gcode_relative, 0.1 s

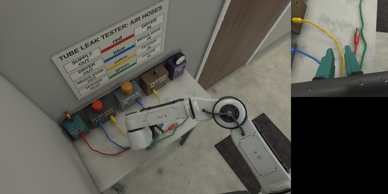R 866 96 95, 22 -61 -76, -96 -27 -6, 25. Camera 626 328 1041, 37 -25 -90, -58 -82 -1

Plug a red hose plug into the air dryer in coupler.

G91 G1 X-6.9 Y-14.8 Z-6.3 A-0.1 B0.8 C-3.6 S24.5
